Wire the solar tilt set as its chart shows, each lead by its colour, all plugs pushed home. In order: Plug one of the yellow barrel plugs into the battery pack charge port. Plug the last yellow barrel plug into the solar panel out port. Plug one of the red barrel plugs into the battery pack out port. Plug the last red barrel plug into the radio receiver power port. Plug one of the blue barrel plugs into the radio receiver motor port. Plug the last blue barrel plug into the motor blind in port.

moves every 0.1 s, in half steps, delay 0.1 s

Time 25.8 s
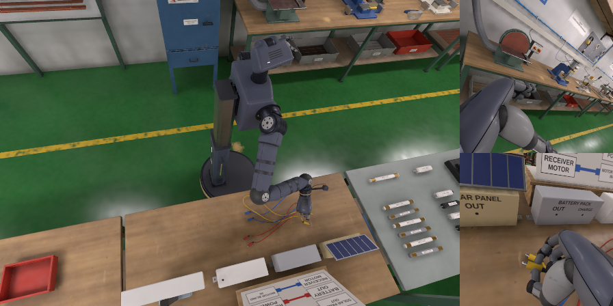C561 R642815328539590480468493405002t518534606i519556609m506544564r490542557l478541552e559753334 L629735593594529518517508402096t515512623i521394624m504394625r487393622l472396602e535785553

R444500472506534487500e437544548
R441500470506536487500e439540552
R442500468507536488500e444542559
R444498470507536488500e454536554
R444498470507536488500
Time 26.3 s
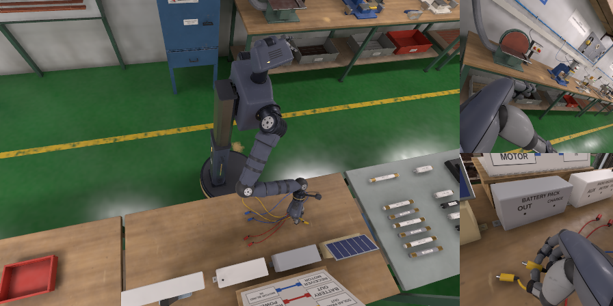C561 R627815320542587474441504419002t518534606i519556609m506544564r490542557l478541552e543763346 L629735593594529518517508402096t515512623i521394624m504394625r487393622l472396602e535785553

R444498470507536488500e469526546
R444500470507536488500e473532554
R443500467506536487500
R443498467506536487500
R443498467507536488500
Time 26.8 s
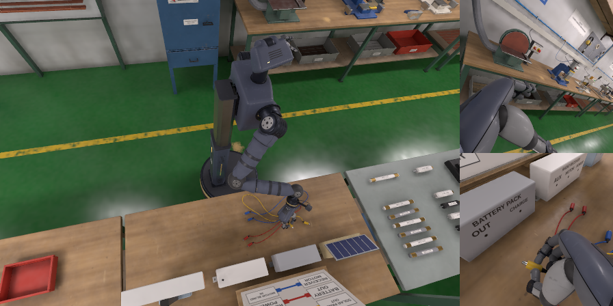C561 R612814311542584466419517443002t518534606i519556609m506544564r490542557l478541552e535771359 L629735593594529518517508402096t515512623i521394624m504394625r487393622l472396602e535785553

R444500465507536488500e489508521
R447502460507536488500e493506515
R462508448505530492500e506504501
R479512435504522493500e520502487
R495512440502512497500i501495497e523500479
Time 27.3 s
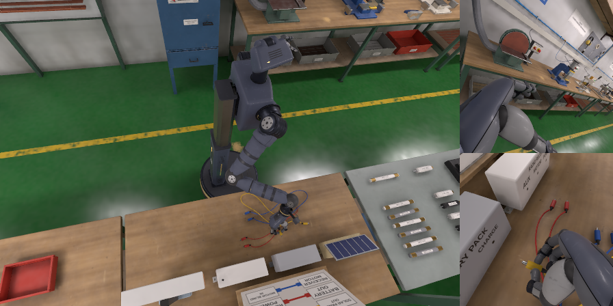C561 R598815300539582459408530473001t518534606i519556609m506544564r490542557l478541552e533773364 L629735593594529518517508402096t515512623i521394624m504394625r487393622l472396602e535785553

R504510455
R505506477
hold
hold
hold
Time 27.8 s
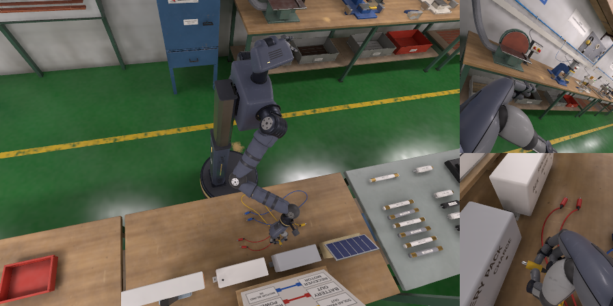C561 R598817290538582458408531478001t518534606i519556608m506544564r490542557l478541552e537773360 L629735593594529518517508402096t515512623i521394624m504394625r487393622l472396602e535785553

R504502486498498499500
R507504474498496499500
R508502472498496499500
R508500476500496500500
R506500483
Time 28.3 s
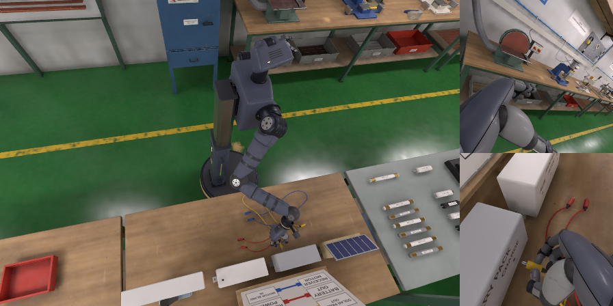C561 R599818286539582457408532476001t518534606i519556608m506544564r490542557l478541552e538772359 L629735593594529518517508402096t515512623i521394624m504394625r487393622l472396602e535785553

R503500488
R503500488
R503498488
R503498492
Ri501494497
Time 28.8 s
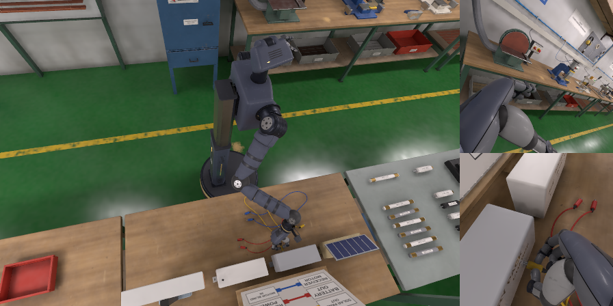C561 R600818283540582458408531475001t517534606i519556608m506544564r490542557l478541552e540772357 L629735593594529518517508402096t515512623i521394624m504394625r487393622l472396602e535785553

Rt501505498i501493496
Rt502506498m500501499r500501499
Rt502509496i502490494
R502498497502500501500t503515492i503485490m501500500r500500501
R502494497503500502500t503520489i504481487r500500501
R503494495504500500500r500500499e501490487
R504494493504500500500i504481486m500500499e503490488
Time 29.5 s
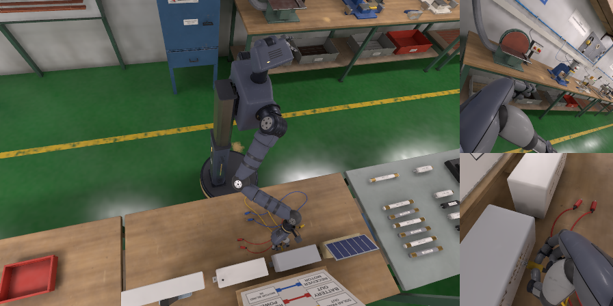C561 R600817283539583459408531475001t517535606i519556608m507545564r490543557l478541552e541772356 L629735593594529518517508402096t515512623i521394624m504394625r487393622l472396602e535785553

R505494489t503519488i504480485
R506494483l500501499
R508496479
R509496478
R509496482
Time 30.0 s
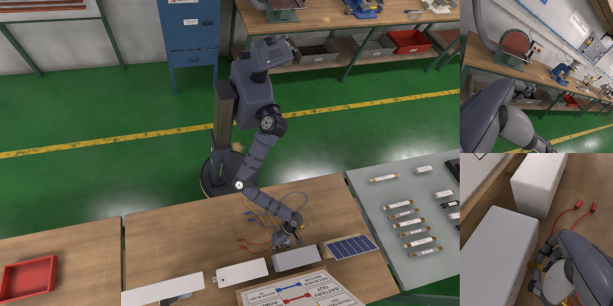C561 R600817281538584461408531476000t516536606i519557609m507545563r490543556l478542551e542770354 L629735594594529518517508402096t515512623i521394624m504394625r487393622l472396602e535785553

hold
R507496488
R504498493
R502498497
R500498500
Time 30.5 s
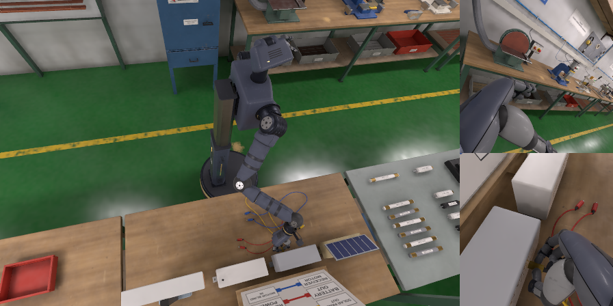C561 R601816281538584461408531477000t516536606i518557609m507545563r490543556l478542551e542771354 L629735593594529518517508402096t515512623i521394624m504394625r487393622l472396602e535785553

hold
hold
hold
R501500498t502510495i502489494
Rt500500499i500499500
R501498498t500498500i500501500
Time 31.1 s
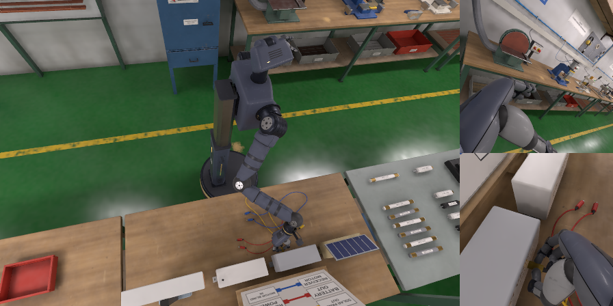C561 R600816281539584461408531476000t516535606i519557609m507545563r490543556l478542551e542771354 L629735593594529518517508402096t515512623i521394624m504394625r487393622l472396602e535785553

R500496500t500497500i500503500
R495490504t500496501i500504499
R492484509t500493501i499509499m500499503r500499502l500499501
R493486507t501496500i499507499m500499506r500497503l501497503
Ri499504499r500498506l500498504
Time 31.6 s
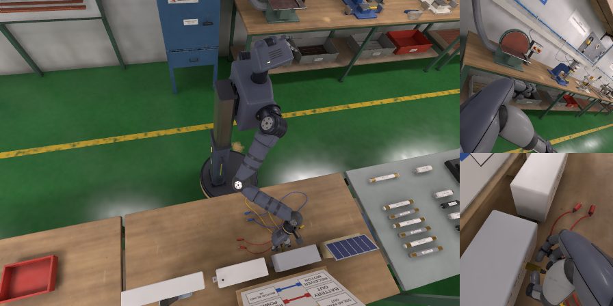C561 R600814282539583461408531476010t516529607i518564608m507544564r490542557l478542551e541770355 L629735593594529518517508402096t515512623i521394624m504394625r487393622l472396602e535785553

Rm499500506r500499504l501498506
R500502500m499500506r500500503
R499498502r500500502l501500504
R494484517m500500503r500500502
R491468534500498500500r500500502l500500502e476494509
